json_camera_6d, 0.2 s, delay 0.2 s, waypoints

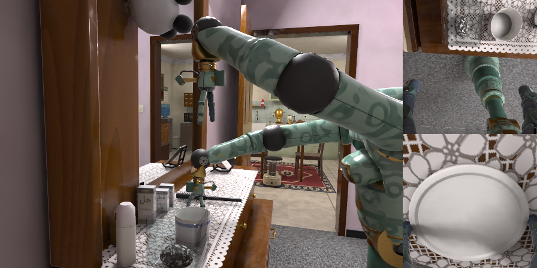R -19 252 912, -10 99 5, 48 9 -87, 83, tips 0 -55 93, 0 54 94. L 11 -32 594, -1 99 10, 28 -10 96, 83, tips 0 50 96, 0 -49 97. Camera 352, 1 -99 -10
{"right": {"position": [-0.019, 0.252, 0.912], "rotation": [0.869, 0.068, 0.490, 0.483, 0.093, -0.870], "gripper": 0.083, "thumb": [0.000, -0.055, 0.093], "index": [0.000, 0.054, 0.094]}, "left": {"position": [0.011, -0.032, 0.594], "rotation": [-0.961, -0.039, 0.273, 0.276, -0.096, 0.956], "gripper": 0.083, "thumb": [0.000, 0.050, 0.096], "index": [0.000, -0.049, 0.097]}}

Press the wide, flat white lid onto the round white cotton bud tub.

{"right": {"position": [-0.019, 0.222, 0.909], "rotation": [0.876, 0.071, 0.477, 0.470, 0.094, -0.877], "gripper": 0.083, "thumb": [0.000, -0.046, 0.097], "index": [0.000, 0.039, 0.099]}, "left": {"position": [0.011, -0.031, 0.593], "rotation": [-0.961, -0.040, 0.272, 0.275, -0.096, 0.957], "gripper": 0.083, "thumb": [0.000, 0.050, 0.096], "index": [0.000, -0.049, 0.097]}}
